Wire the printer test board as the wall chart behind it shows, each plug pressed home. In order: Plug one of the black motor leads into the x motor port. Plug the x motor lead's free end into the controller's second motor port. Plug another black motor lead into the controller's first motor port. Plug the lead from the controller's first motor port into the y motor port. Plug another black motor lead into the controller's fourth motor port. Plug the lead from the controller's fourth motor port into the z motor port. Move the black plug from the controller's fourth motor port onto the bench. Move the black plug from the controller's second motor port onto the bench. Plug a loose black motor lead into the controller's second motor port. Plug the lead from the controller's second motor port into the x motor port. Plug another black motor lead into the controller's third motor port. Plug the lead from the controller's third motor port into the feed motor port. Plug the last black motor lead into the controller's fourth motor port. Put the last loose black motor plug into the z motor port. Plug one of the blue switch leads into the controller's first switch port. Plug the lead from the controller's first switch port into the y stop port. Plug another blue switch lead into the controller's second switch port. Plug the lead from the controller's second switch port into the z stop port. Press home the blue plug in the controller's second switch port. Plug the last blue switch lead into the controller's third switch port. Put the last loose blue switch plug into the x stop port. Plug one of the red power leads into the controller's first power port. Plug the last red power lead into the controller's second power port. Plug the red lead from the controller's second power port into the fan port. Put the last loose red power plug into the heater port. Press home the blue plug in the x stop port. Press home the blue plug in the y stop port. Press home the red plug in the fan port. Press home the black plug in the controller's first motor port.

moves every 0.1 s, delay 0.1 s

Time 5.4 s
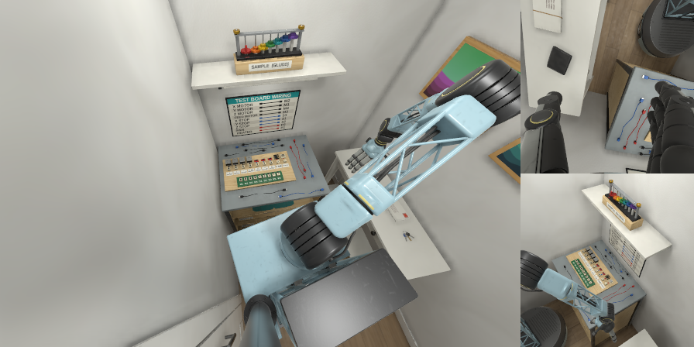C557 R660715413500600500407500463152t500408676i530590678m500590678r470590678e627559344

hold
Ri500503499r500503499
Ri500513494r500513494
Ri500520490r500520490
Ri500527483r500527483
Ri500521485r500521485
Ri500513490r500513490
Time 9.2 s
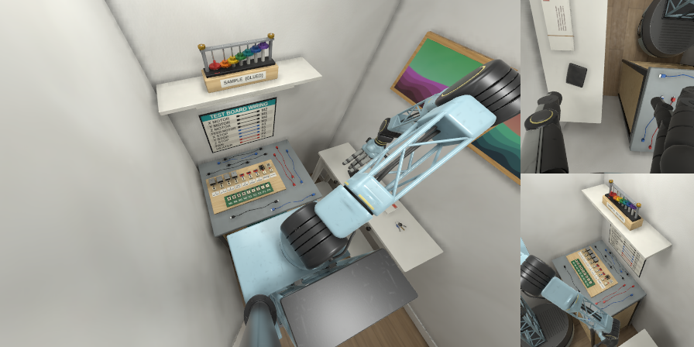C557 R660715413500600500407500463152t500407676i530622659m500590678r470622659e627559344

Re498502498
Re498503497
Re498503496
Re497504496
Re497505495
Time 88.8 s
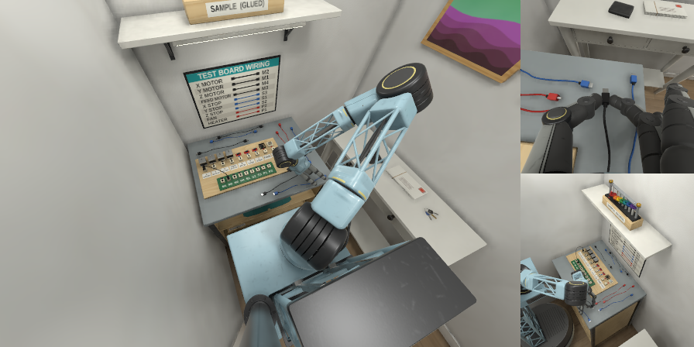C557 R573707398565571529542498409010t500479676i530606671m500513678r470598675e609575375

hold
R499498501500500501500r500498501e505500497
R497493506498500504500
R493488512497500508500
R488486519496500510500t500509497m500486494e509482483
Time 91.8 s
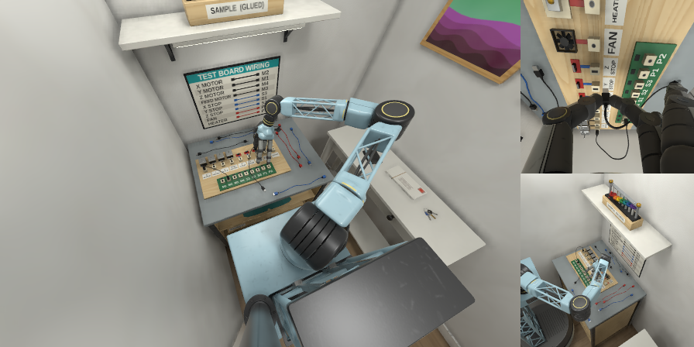C557 R496694421467593484537497407009t500480675i530606671m500512678r470594676e618606379

R472492474498501506500t500507498m500487495e498508503
R473491474497501506500t500509497m500485493
R475493474497500506500t500507498m500488495
R479494473497500505500t500509497m500486494
R483493470498500504500m500485493e500504500
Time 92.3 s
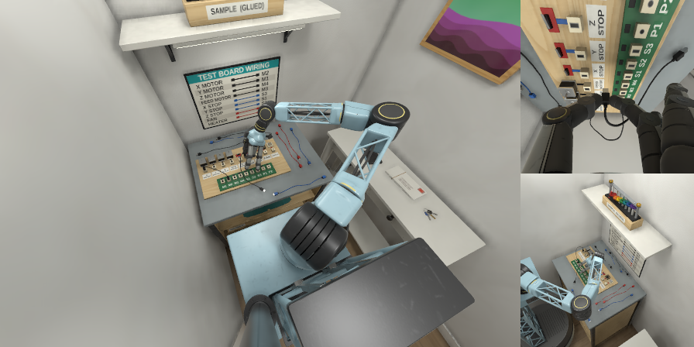C557 R480690406458588480536497407010t500479676i530606671m500512678r470594677e617609380

R486493468m500486494
R488493466t500507498m500488495
R489493464r500501500
R490495462e500493499
R489498463t500508497
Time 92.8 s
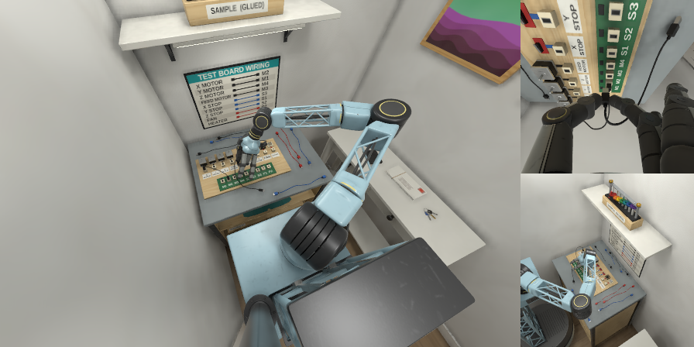C557 R474686390455587479536496407010t500479676i530606671m500512678r470594677e616605380

R486499467t500510496m500485493
R483501470t500508497m500488495
R480509471e482499514
R478515473
R478520476
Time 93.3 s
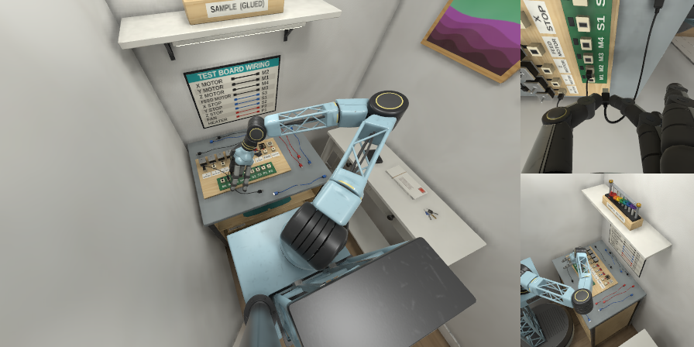C557 R465687372455587479536496407010t500479676i530606671m500512678r470595677e607601386

R479521483t500510496m500485493r500500499
R483521492t500511496m500482492e481512515
R487520500t500513495m500480490
R490516503t500515495m500477489
R493512503t500516493m500475487
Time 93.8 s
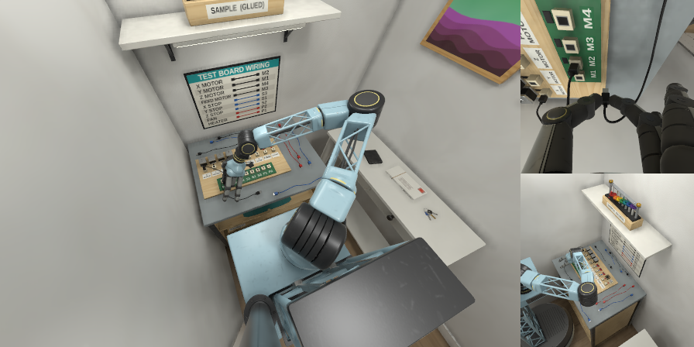C557 R456699366455587479537496407009t500480676i530606671m500512678r470594676e597607393

Rt500516494
Rt500511496m500483493r500499501
Rt500508498m500489496
R500500500
Rt500508497m500488495
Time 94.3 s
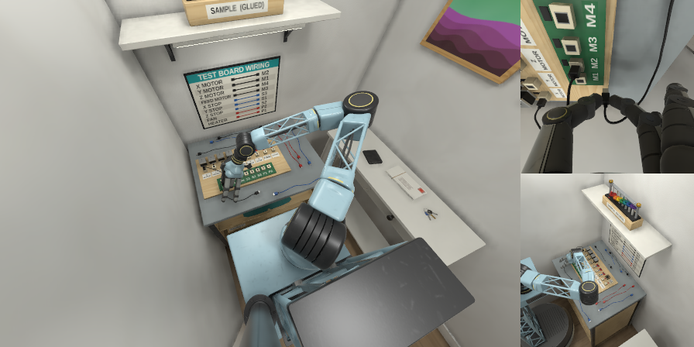C557 R455701367455587479537496407009t500480676i530606671m500513678r470594676e596607394

hold
hold
hold
hold
hold
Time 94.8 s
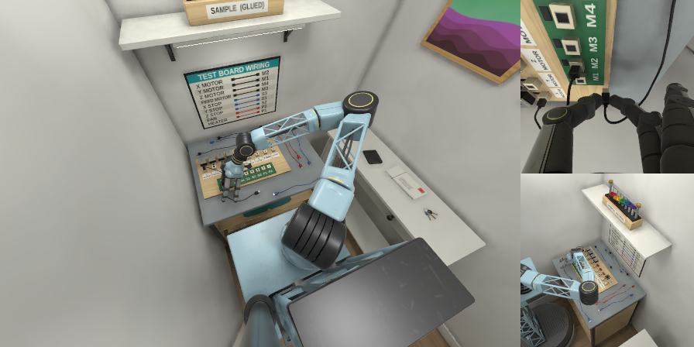C557 R455701367455587479536496407010t500480676i530606671m500513678r470594677e596607394

hold
hold
hold
R499501502
R497501505499500501500
R495502510
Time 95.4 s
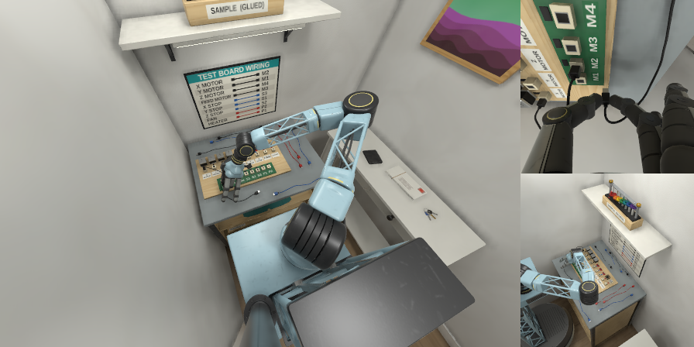C557 R455701367455587479536496407010t500480676i530606671m500513678r470594677e596607394

R495503513499500501500
R495504513e499511502
R495504513499500501500
R495503513
R495504514
